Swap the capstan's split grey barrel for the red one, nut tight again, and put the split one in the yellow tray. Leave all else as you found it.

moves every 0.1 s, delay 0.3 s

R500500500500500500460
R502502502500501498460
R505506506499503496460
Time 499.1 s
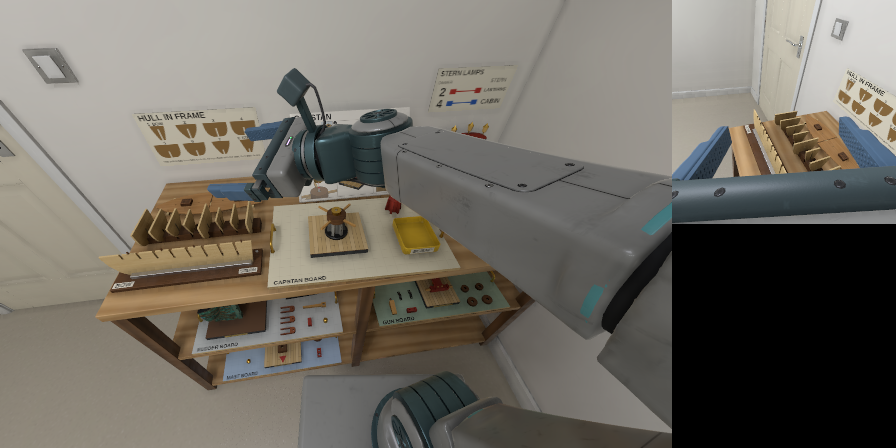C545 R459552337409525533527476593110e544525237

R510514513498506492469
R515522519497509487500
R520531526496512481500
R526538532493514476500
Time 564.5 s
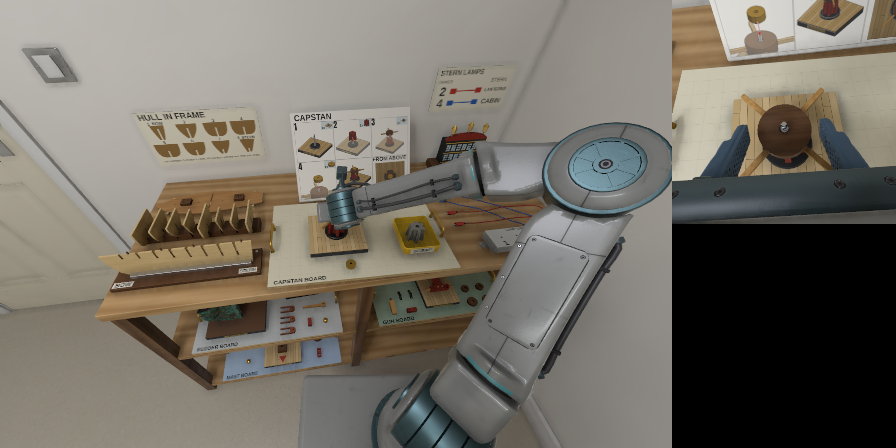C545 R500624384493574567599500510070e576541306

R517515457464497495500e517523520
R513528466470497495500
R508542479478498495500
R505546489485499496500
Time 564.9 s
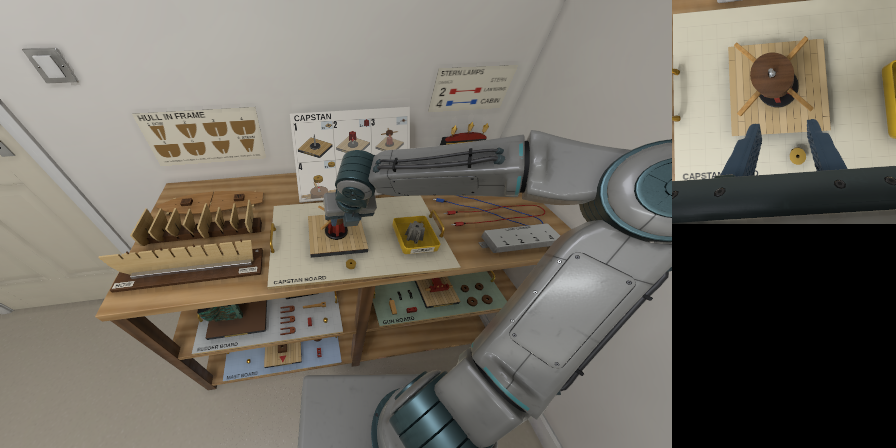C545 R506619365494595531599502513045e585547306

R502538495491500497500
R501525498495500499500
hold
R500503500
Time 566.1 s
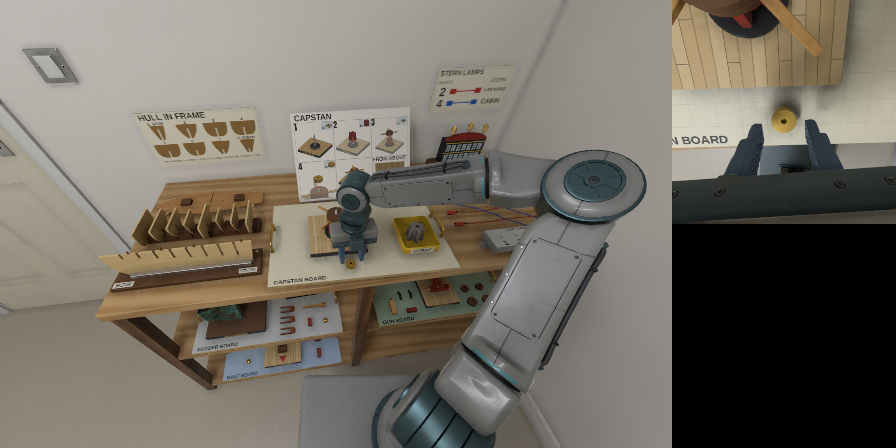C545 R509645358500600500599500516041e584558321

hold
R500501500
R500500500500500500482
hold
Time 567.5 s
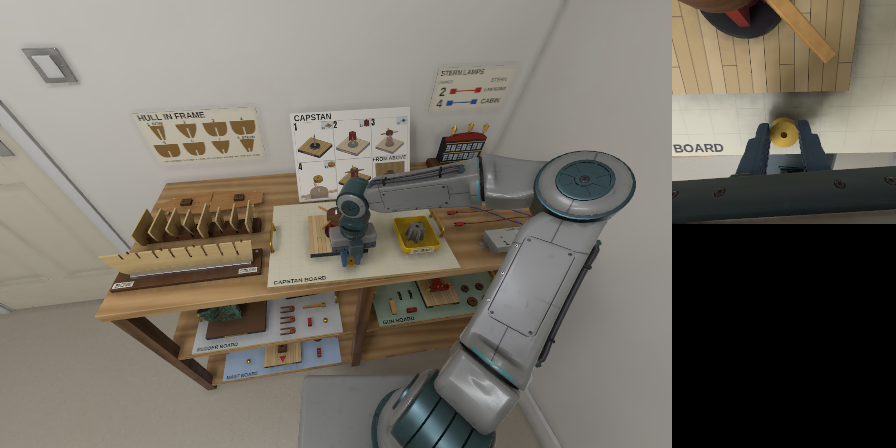C545 R509644358500600500599500516027e584556320

R489458534500502499500e481496511
R485468543500502499500
R483479548500503500500
R484487547
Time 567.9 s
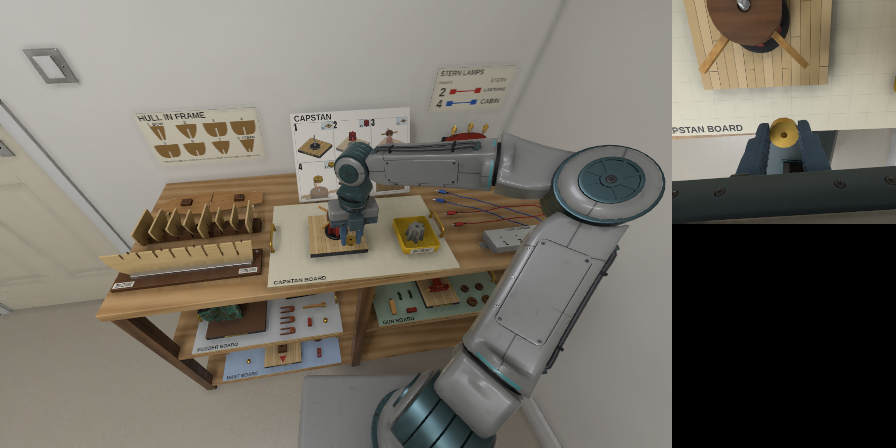C545 R507623364500600500599500513027e580552318

R487492537
R491495526501501500500
R496498513
R499500505
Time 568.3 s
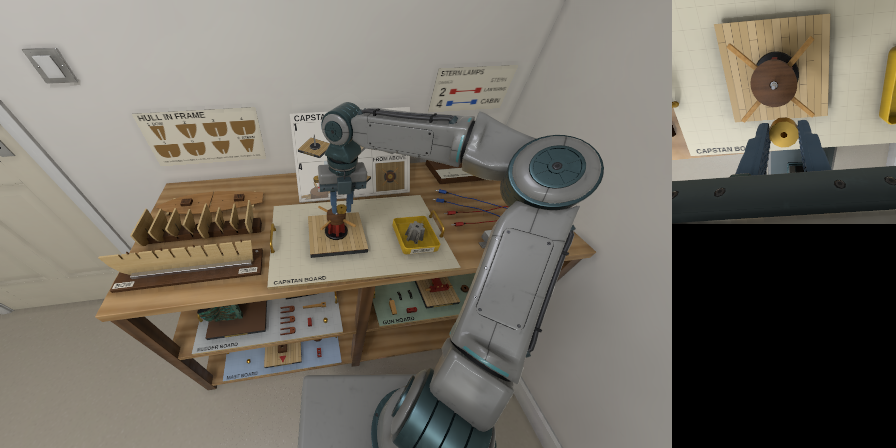C545 R501615382500600499599500511027e569555328

hold
hold
hold
R500502500
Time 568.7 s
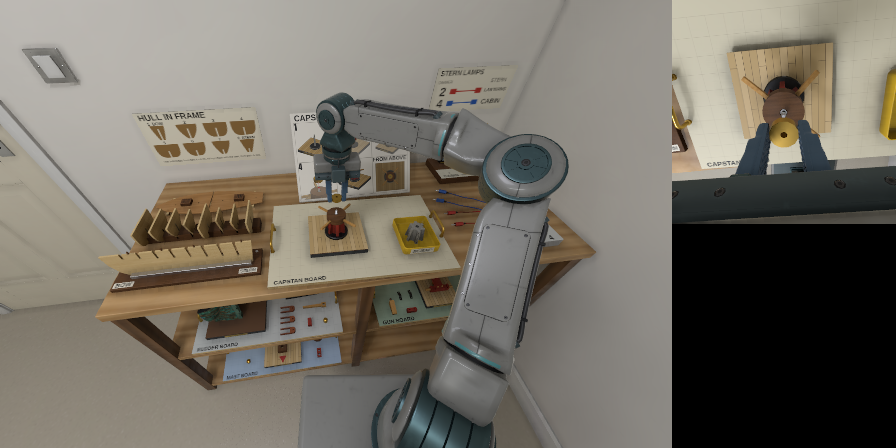C545 R500614387500600500600500510027e567556330

R500504500
R500506499
R500505499
R500505500
R500506500
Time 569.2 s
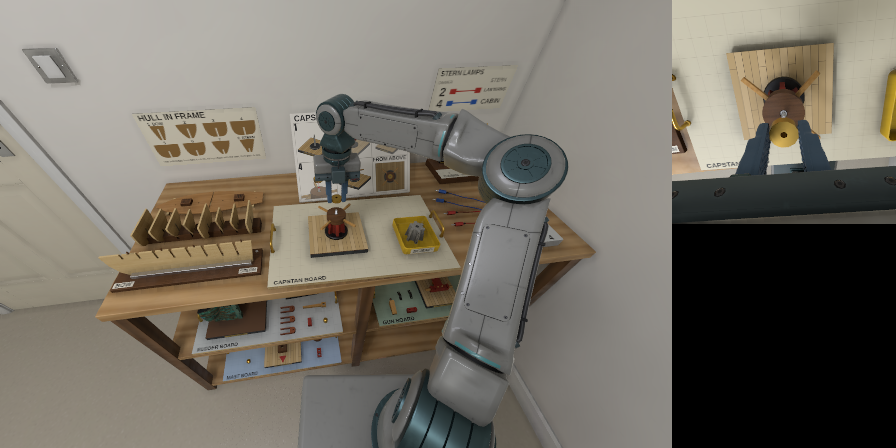C545 R500615387500600500600500510027e567556331

R500506500
R500506500
R500506500
R500506500
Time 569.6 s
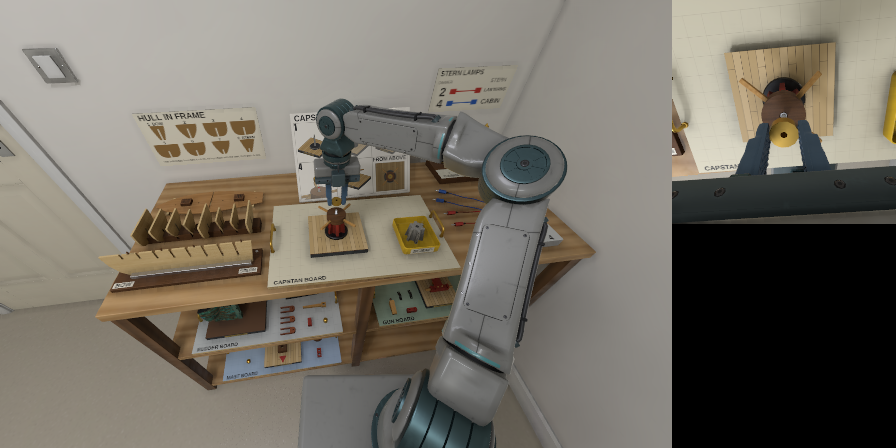C545 R499618387500600500600500510027e567557331

R500505500
R500506500
R500506500
R500506500e502505503
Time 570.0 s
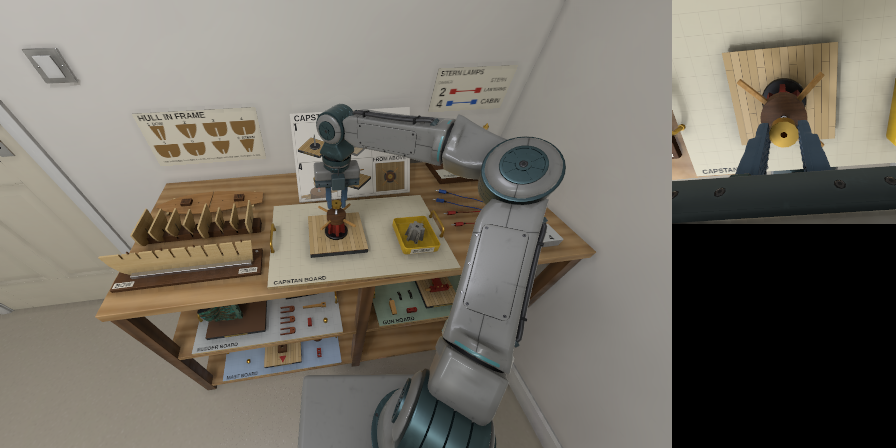C545 R499620387500600500600500510027e568558331

R500505499
R500505499
R500505500
R500505500
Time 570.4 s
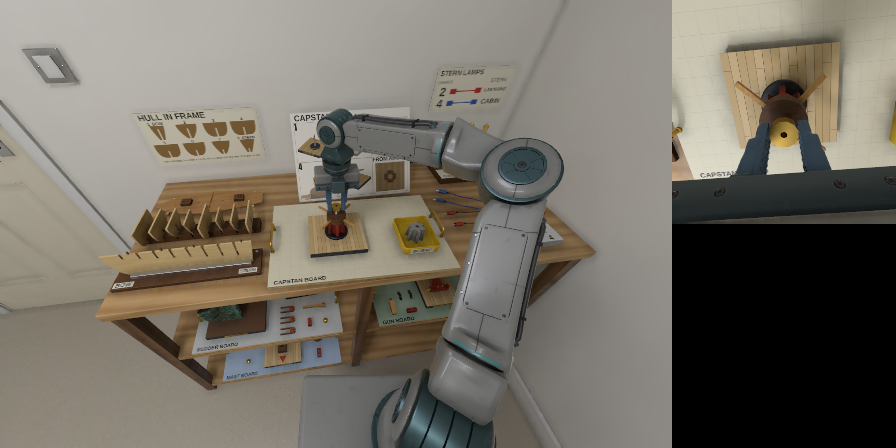C545 R499623387500600500600500510027e568559332

R500504500
R500503500
R500503500
R500500500
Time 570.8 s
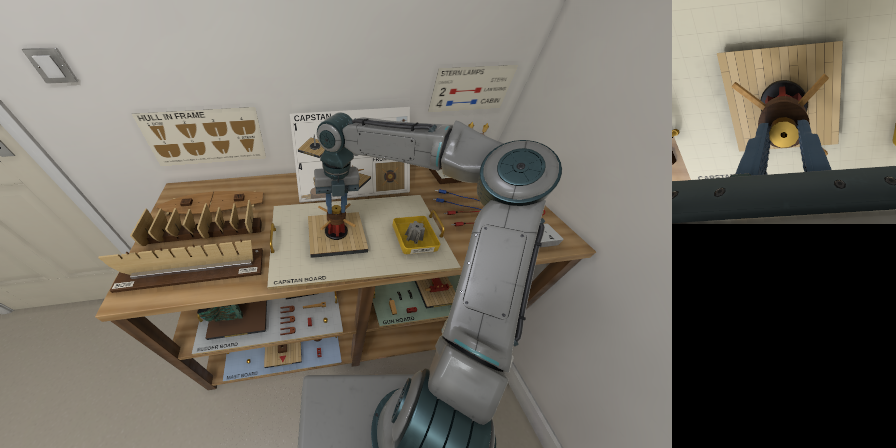C545 R499625387500600500600500510027e568560333

hold
hold
hold
hold
hold
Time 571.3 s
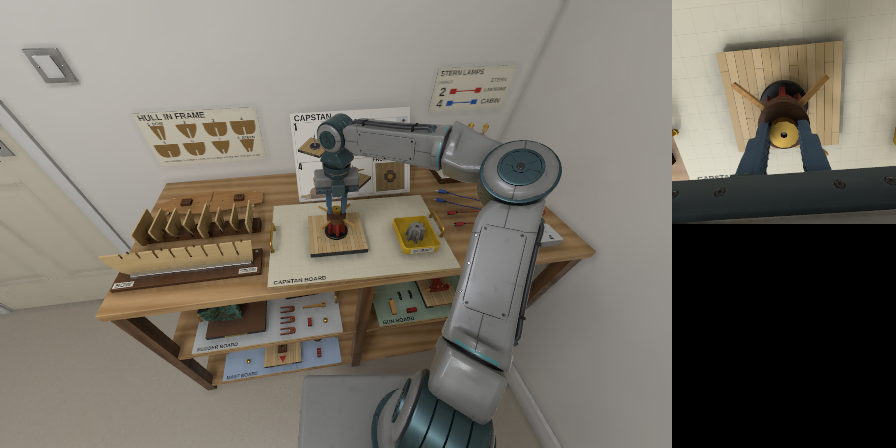C545 R499625387500600500600500510027e568560333

R500500500500524500500
R500500500499549499500
R500501500499562499500e485480489
R500501500500563499500
R500500500500563499500
R500501500500562499500e483483488
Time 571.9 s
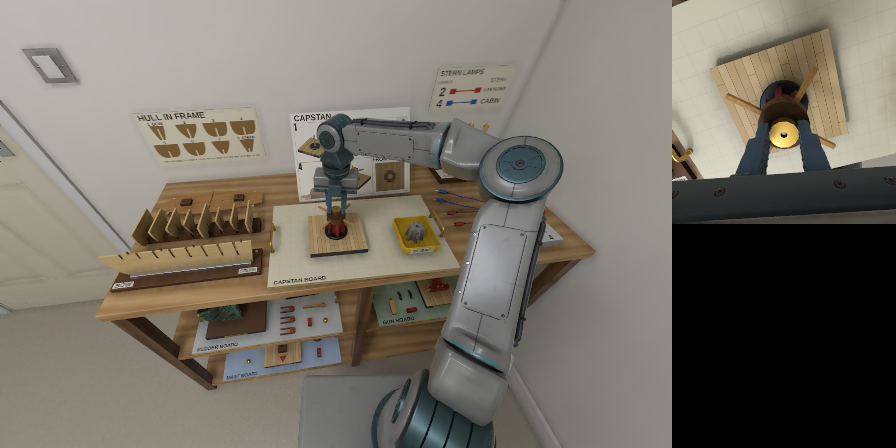C545 R499625387500600500594500467027e565554330

R500501500500562499500
R500500500500563499500
R500500500500563499500e482486489
R500500500500563499500
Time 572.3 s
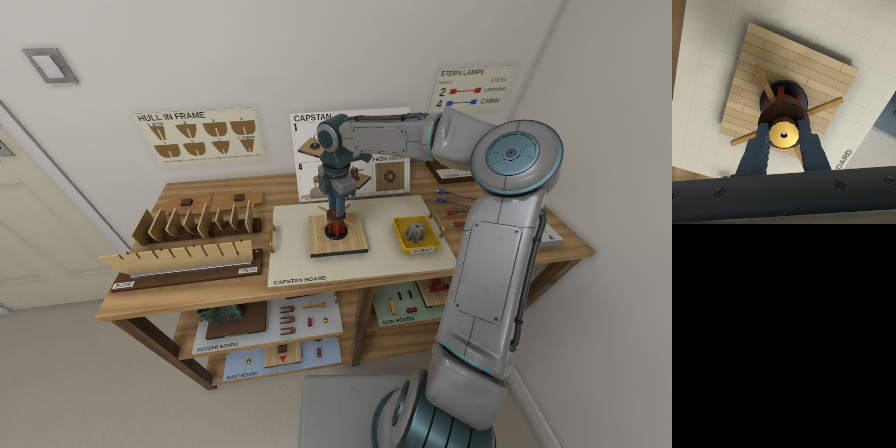C545 R499625387500600500534500406027e558547325

R500500500500563499500
R500500500500563499500
R500500500500562500500e484491492
R500500500500562499500
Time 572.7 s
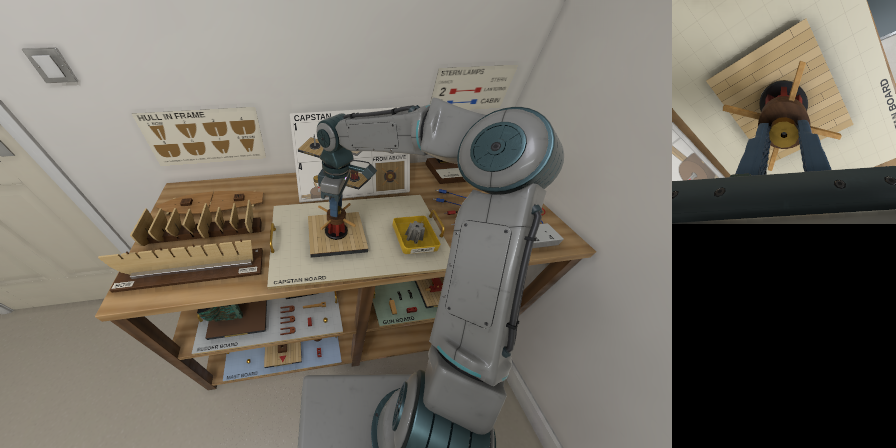C545 R499624387500600500448500415027e550541320

R500500500500563499500
R500500500501563499500e485494493
R500500500501562499500
R500500500500562499500
